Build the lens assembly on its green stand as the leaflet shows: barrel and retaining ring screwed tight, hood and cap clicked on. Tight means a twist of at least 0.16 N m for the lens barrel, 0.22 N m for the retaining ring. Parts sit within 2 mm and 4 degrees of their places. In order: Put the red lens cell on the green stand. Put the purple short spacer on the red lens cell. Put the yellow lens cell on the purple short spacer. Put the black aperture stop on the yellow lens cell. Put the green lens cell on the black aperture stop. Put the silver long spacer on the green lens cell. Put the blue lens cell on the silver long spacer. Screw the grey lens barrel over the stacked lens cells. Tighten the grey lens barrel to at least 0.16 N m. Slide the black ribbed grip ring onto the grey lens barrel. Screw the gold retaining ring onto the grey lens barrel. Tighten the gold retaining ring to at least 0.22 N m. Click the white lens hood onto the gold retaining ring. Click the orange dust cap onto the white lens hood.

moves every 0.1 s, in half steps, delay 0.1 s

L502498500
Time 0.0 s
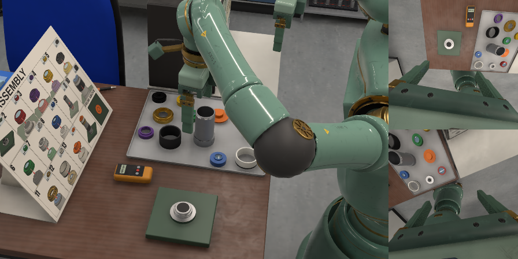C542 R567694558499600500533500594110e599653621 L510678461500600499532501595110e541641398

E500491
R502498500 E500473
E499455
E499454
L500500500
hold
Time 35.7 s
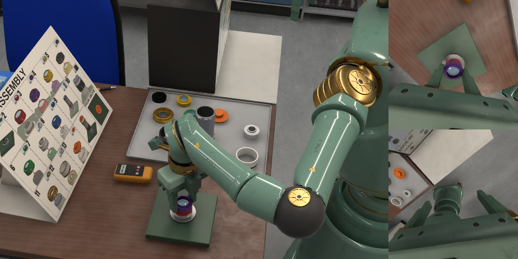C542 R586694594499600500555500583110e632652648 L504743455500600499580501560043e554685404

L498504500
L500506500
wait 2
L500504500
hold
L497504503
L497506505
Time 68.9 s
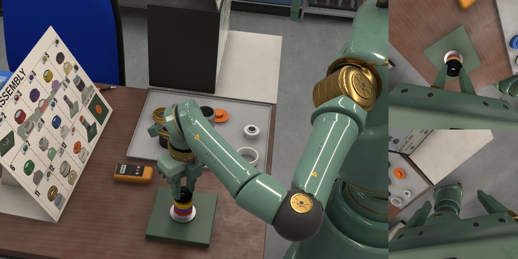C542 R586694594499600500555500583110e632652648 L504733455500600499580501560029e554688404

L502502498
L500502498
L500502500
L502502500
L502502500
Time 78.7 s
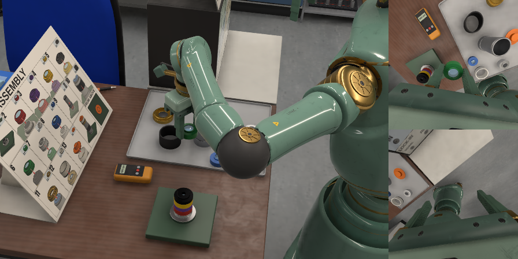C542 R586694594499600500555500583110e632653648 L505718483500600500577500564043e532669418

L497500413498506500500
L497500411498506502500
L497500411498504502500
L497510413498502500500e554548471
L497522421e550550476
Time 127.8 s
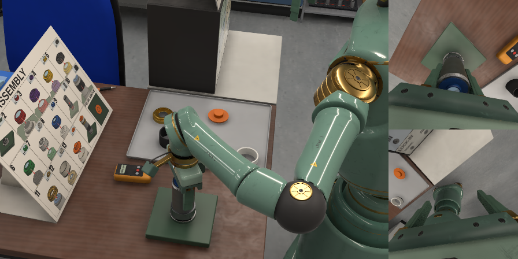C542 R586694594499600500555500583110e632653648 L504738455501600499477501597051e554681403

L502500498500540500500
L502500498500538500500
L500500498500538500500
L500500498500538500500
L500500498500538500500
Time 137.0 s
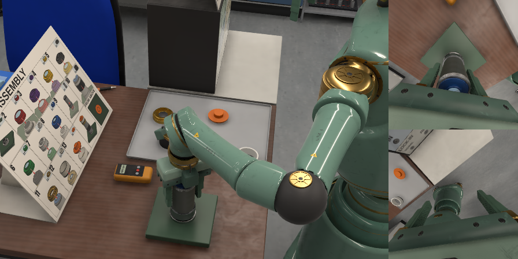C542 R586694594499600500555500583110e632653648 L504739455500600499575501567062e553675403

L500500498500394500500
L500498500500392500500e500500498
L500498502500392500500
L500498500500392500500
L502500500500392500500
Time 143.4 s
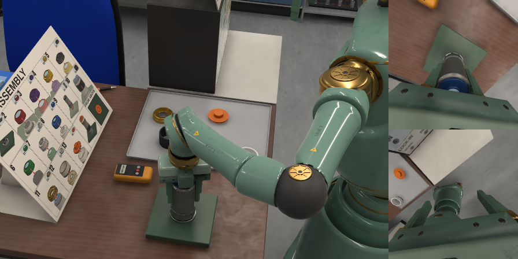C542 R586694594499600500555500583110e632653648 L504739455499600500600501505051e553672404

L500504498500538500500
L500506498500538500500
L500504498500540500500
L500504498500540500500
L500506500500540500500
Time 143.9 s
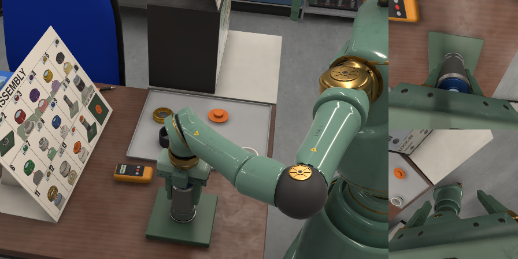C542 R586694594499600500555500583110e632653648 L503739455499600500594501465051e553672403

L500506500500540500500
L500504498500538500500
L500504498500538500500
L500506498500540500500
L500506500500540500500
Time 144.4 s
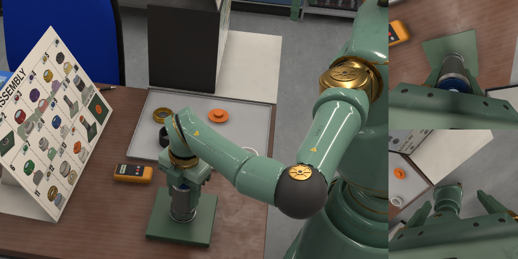C542 R586694594499600500555500583110e632653648 L503739455499600500577501436051e553672403

L500504500500540500500
L500506500500540500500
L500506498500540500500
L500504498500538500500
L500504500500538500500
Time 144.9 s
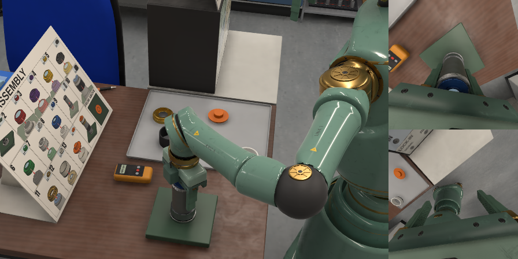C542 R586694594499600500555500583110e632653648 L503739455499600500546501411051e553672403

L500506500500540500500
L500506500500540500500
L500504500500540500500
L500504500500540500500
L500506500500538500500
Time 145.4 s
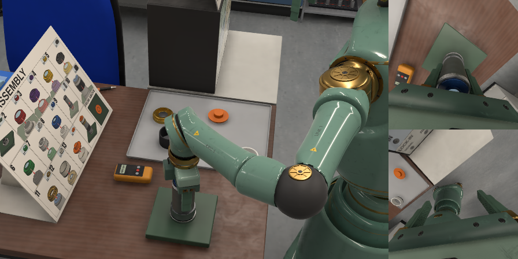C542 R586694594499600500555500583110e632653648 L503739455500600501514501401051e553672403

L500506500500538500500
L500504500500540500500
L500506500500540500500
L500506500500540500500
L500504500500540500500
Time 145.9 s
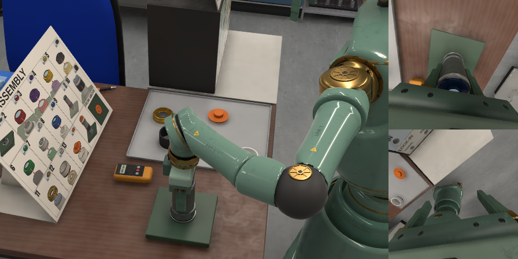C542 R586694594499600500555500583110e632653648 L503739455500600501473501404051e553672404

L500504500500540500500
L500506500500538500500
L500506500500538500500
L500504500500540500500
L500506500500540500500
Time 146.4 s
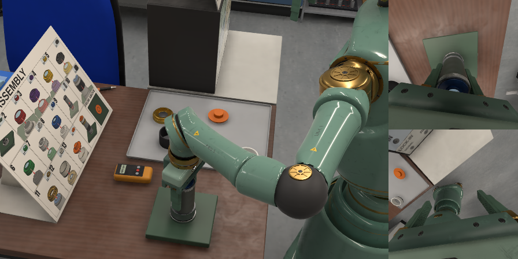C542 R586694594499600500555500583110e632653648 L503739455500600501444501417051e553672403

L500506500500540500500
L500504500500538500500
L500504500500538500500
L500506500500540500500
L500506500500536500500
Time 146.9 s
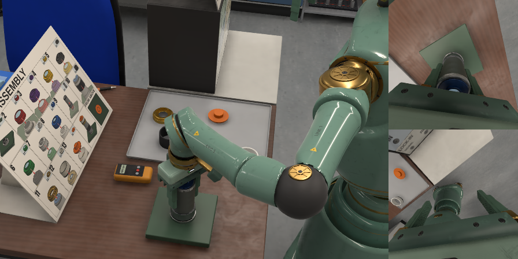C542 R586694594499600500555500583110e632653648 L503739455500600501418501443051e553672403

L500506500500520500500
hold
hold
L500502500
L500504500500500500515
L500504500500500500511
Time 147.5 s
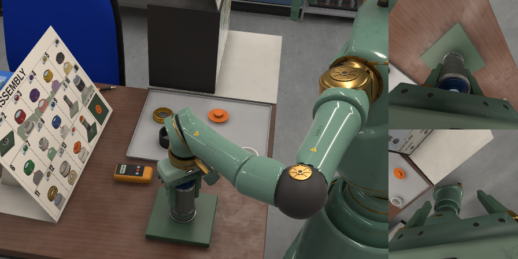C542 R586694594499600500555500583110e632653648 L503739456500600501413501451066e553672403

hold
hold
L500500500500498500500
L500500500500486500500
L502498498500466500500
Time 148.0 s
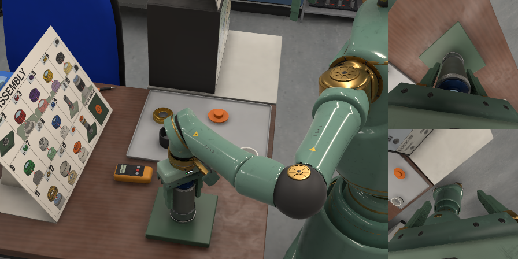C542 R586694594499600500555500583110e632653648 L503740456500600501417501444062e552672404

L502498498500434500500
L502500500500406500500
L500500500500396500500
L500498500500394500500e500500500
L500498500500392500500
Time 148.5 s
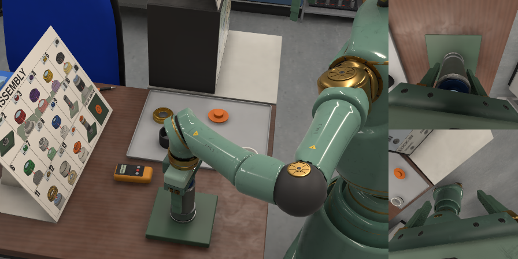C542 R586694594499600500555500583110e632653648 L503740455500600501483501402062e552671404

L500500500500392500500
L502500498500392500500
L502500500500392500500
L500500500500392500500e498502502
L500500500500392500500
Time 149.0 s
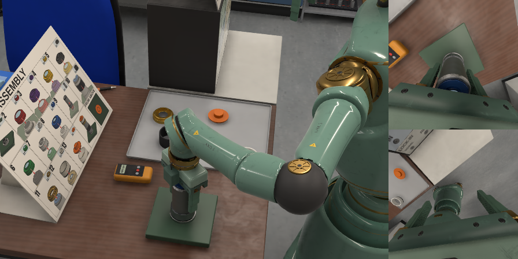C542 R586694594499600500555500583110e632653648 L503740455499600500576501435062e552670404

L500498500500394500500
L502498498500392500500
L500500500500392500500
L500500500500392498500e500502498
L500500500500392498500
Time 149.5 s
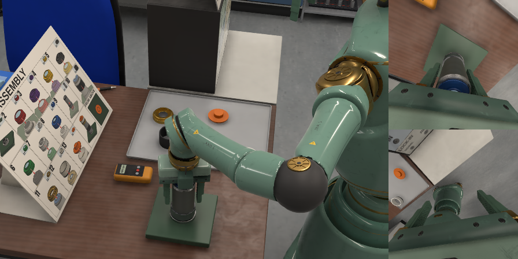C542 R586694594499600500555500583110e632653648 L504740455500600500592501540062e552669404

L502498500500392500500
L502500500500394500500
L500498500500392500500
L500498498500392500500e502498498
L502500498500392500500
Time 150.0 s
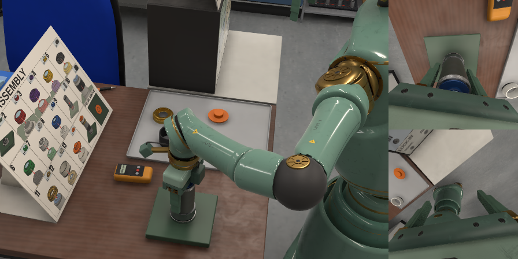C542 R586694594499600500555500583110e632653648 L504740455500600499514501599062e552667404

L502498500500392500500
L502498500500394500500
L500500500502404500500
L500500500502420500500e502500498
L500498498500438500500
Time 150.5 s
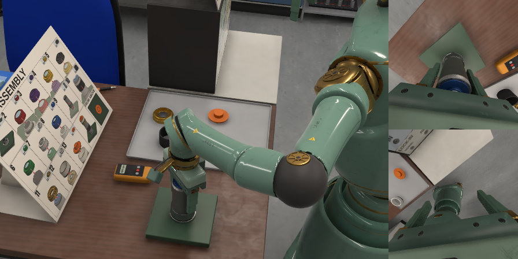C542 R586694594499600500555500583110e632653648 L504740455501600500437500577062e552666404

L500498498500458500500
L500500500500478500500
hold
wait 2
L502498500500500500496
L500498502
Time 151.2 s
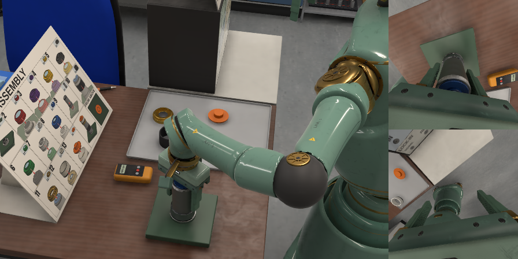C542 R586694594499600500555500583110e632653648 L504740456501600500422500563062e552666404

hold
hold
L500498500500500500496
hold
L500500500500500500496
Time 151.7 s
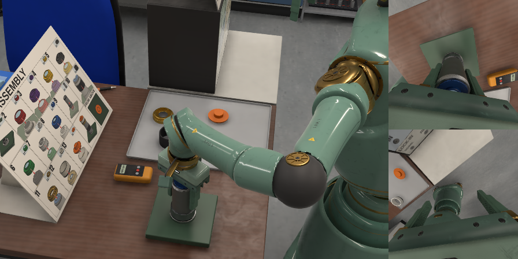C542 R586694594499600500555500583110e632653648 L503740456501600500422501563054e551666405

hold
L500500502500500500496
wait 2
L500500502500504500500
L500502502500510500500
L500502502500518500500
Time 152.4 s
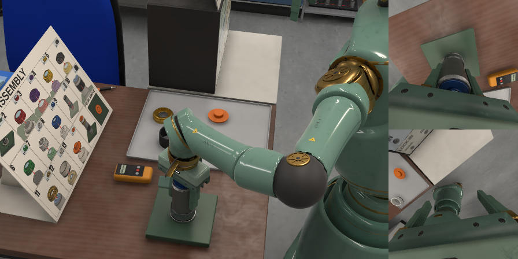C542 R586694594499600500555500583110e632653648 L504740455501600500424501565051e552666405

L500504502500526500500
L500504502500528500500
L500504502500528500500
L500504502500530500500
L500504502500530500500
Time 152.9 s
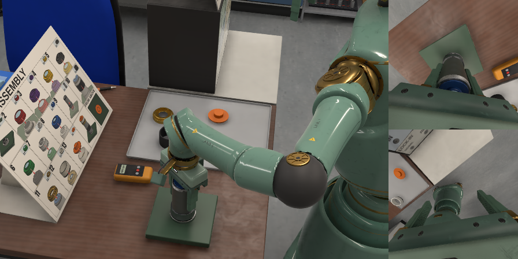C542 R586694594499600500555500583110e632653648 L504740455501600500441501580051e551666405

L500506502500530500500
L500504502500530500500
L500504502500530500500
L500504502500530500500
L500504502500530500500
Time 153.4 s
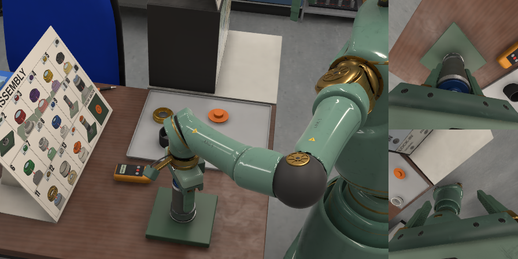C542 R586694594499600500555500583110e632653648 L504740455501600500467501595051e551666405

L500506502500530500500
L500504502500530500500
L500504502500530500500
L500504500500530500500
L500506500500530500500
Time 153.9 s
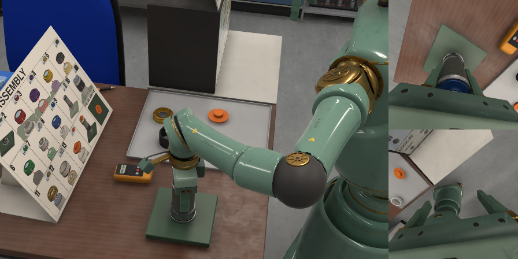C542 R586694594499600500555500583110e632653648 L504740455501600499495501600051e551666405

L500504500500530500500
L500504500500530500500
L500504500500530500500
L500506500500530500500
L500504500500530500500
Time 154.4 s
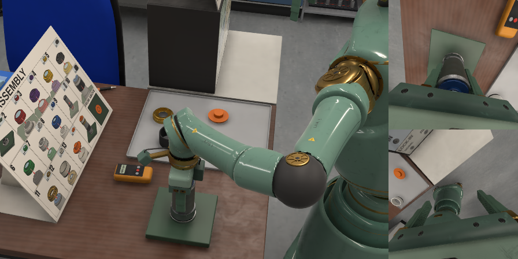C542 R586694594499600500555500583110e632653648 L504740455500600499519501598051e551666405

L500504500500528500500
L500506500500528500500
L500506500500530500500
L500504500500530500500
L500504500500530500500
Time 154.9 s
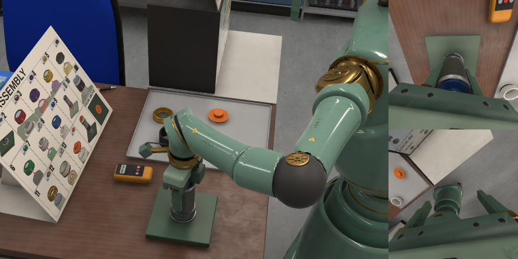C542 R586694594499600500555500583110e632653648 L504740455500600499547501588051e551666405

L500504500500530500500
L500506500500530500500
L500504500502530500500
L500504500502530500500
L500506500500530500500
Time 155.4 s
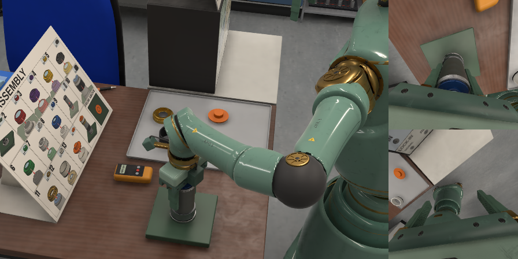C542 R586694594499600500555500583110e632653648 L504740455500600499568501574051e551666405

L500506500500530500500
L500504500500530500500
L498504500500530500500
L498504498500530500500
L498506498500528500500
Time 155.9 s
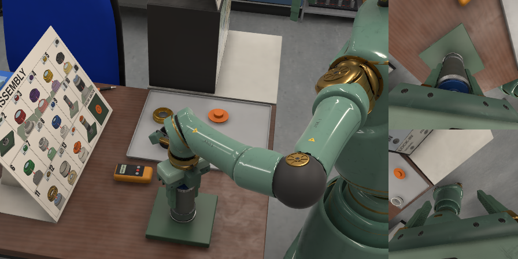C542 R586694594499600500555500583110e632653648 L504740455500600499587501550051e551666405

L498506498500528500500
L498504500500530500500
L498504500500530500500
L498506498500530500500
L498506498500530500500
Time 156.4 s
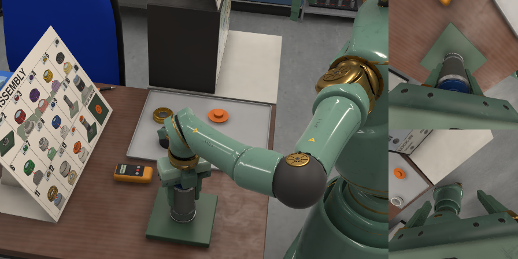C542 R586694594499600500555500583110e632653648 L504740455499600499597501525051e551666405

L498504498500530500500
L498504498500530500500
L498506498500530500500
L498504498500530500500
L498504498500530500500
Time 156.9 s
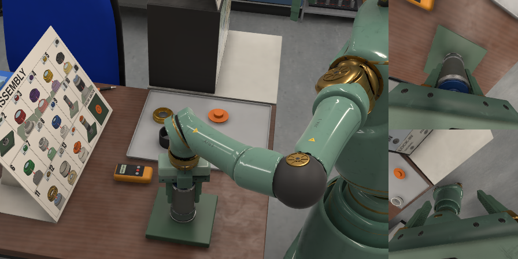C542 R586694594499600500555500583110e632653648 L504740455499600500600501500051e551666405

L498506500500530500500
L498506498500528500500
L498504498500528500500
L498504498500530500500
L496506499500530500500
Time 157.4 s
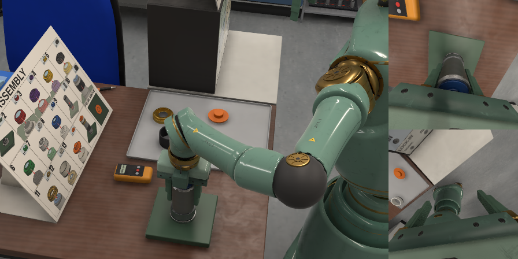C542 R586694594499600500555500583110e632653648 L504740455499600500596501474051e551666404

L496506499500530500500
L497504497500530500500
L497504497500530500500
L496506499500530500500
L496506499500530500500
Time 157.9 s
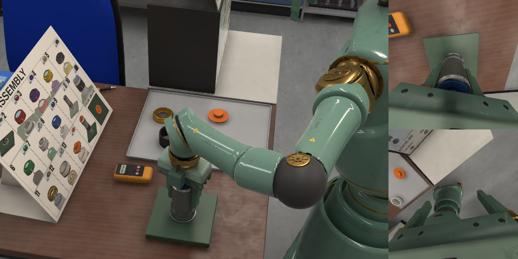C542 R586694594499600500555500583110e632653648 L503740455499600500585501448051e551667405

L496504499500528500500
L496504499500528500500
L496506499500530500500
L496504499500530500500
L496504499500530500500
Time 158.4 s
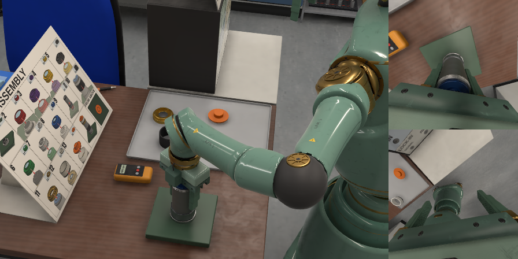C542 R586694594499600500555500583110e632653648 L503740455499600500568501427051e551667404

L496506499500530500500
L496504499500530500500
L496504499500530500500
L496506499500530500500
L496506499500528500500
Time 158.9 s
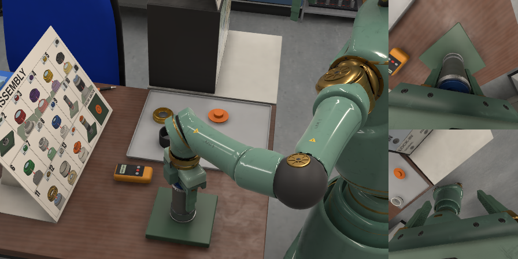C542 R586694594499600500555500583110e632653648 L503740455499600500546501411051e552667404

L496504499500530500500
L496504499500530500500
L496504499500530500500
L496506499500530500500
L496506501500522500500
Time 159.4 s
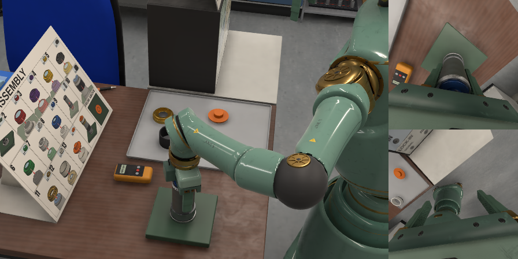C542 R586694594499600500555500583110e632653648 L503740455499600501520501402051e552667404

L496506501500510500500
hold
hold
L496504499500504500500
L496504499500510500500
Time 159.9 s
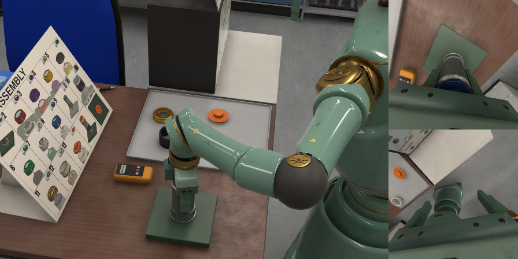C542 R586694594499600500555500583110e632653648 L503740455499600501512501401051e552667404

L498504500500516500500
L498504500500516500500
L498504500500518500500
L498504500500520500500
L498504500500522500500
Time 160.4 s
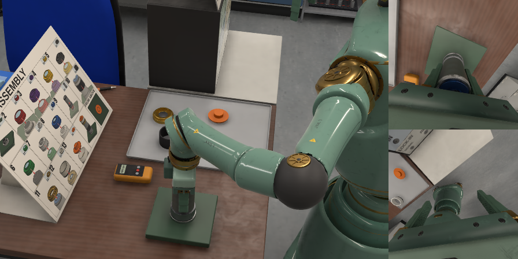C542 R586694594499600500555500583110e632653648 L503740455500600501496501400051e552667404

L498504500500524500500
L498504500500524500500
L498504500500522500500
L498504500500522500500
L498504500500522500500
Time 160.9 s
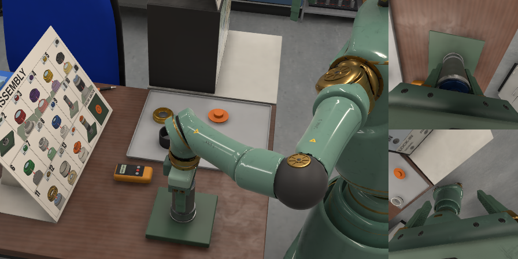C542 R586694594499600500555500583110e632653648 L503740455500600501475501403051e552667404

L498504500500524500500
L498504500500524500500
L498504500500522500500
L498504500500522500500
L498504500500524500500
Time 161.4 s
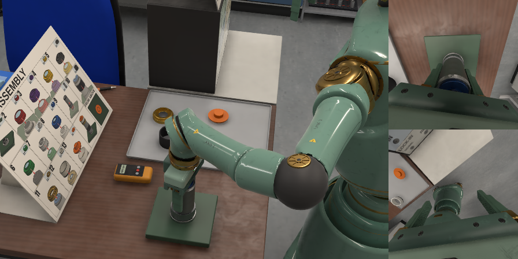C542 R586694594499600500555500583110e632653648 L503740455500600501453501412051e552667404

L498504500500524500500
L498504500500522500500
L498504502500522500500
L500504502500522500500
L500504502500524500500
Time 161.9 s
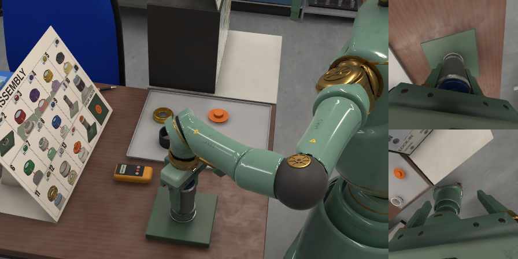C542 R586694594499600500555500583110e632653648 L503740455500600501436501423051e552667404

L500504500500524500500
L500504500500522500500
L500504502500522500500
L500504502500524500500
L500504502500524500500
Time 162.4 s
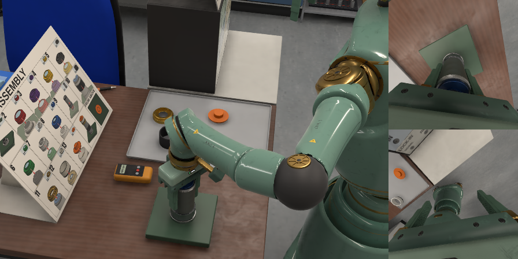C542 R586694594499600500555500583110e632653648 L503740455500600501422501437051e552667404

L500504502500524500500
L500504502500522500500
L500504502500522500500
L500504502500524500500
L500504502500524500500
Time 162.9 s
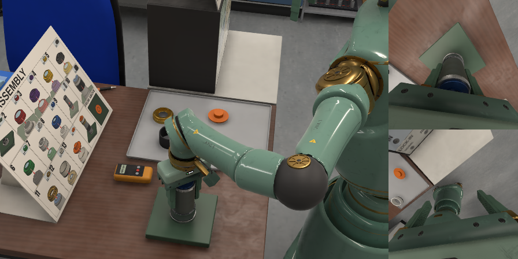C542 R586694594499600500555500583110e632653648 L503740455500600501411501455051e552667404

L500504502500518500500
hold
hold
L500500500
L500498502500500500514
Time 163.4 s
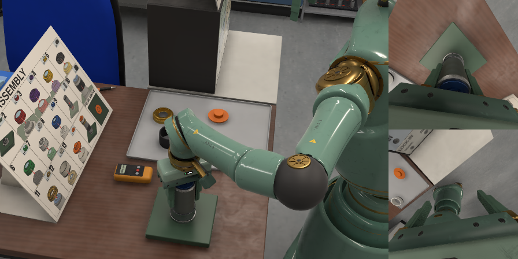C542 R586694594499600500555500583110e632653648 L503740455500600501407501462051e552667404

L500498502500500500511
hold
hold
L502500500500498500500
L502500500500486500500
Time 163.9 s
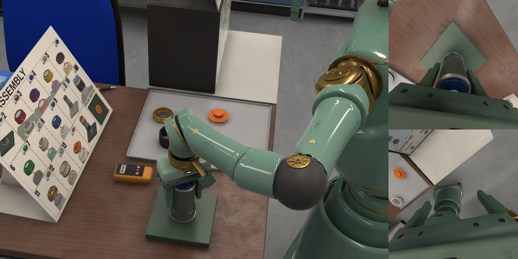C542 R586694594499600500555500583110e632653648 L503740456500600501408501462062e552667404

L500498498500466500500
L500498498500434500500
L500498498500406500500
L500498498500394500500
L502500500500392500500
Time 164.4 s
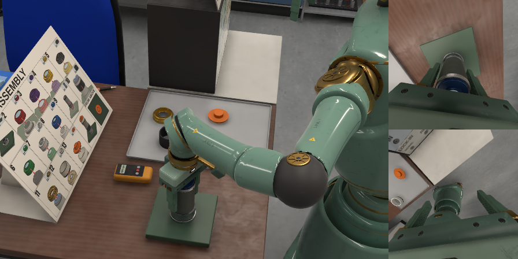C542 R586694594499600500555500583110e632653648 L503739455500600501452501412062e552665404

L502500500500394500500e500500500
L500500500500394500500
L500500500500392500500
L500500498500392500500
L500498500500392500500
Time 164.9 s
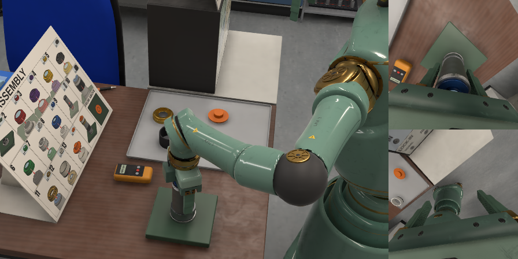C542 R586694594499600500555500583110e632653648 L503740454499600501558501419062e552664405

L502498500500392500500e500500500
L502500500500392500500
L500500500500392500500
L500500500500392498500
L500500500500392500500
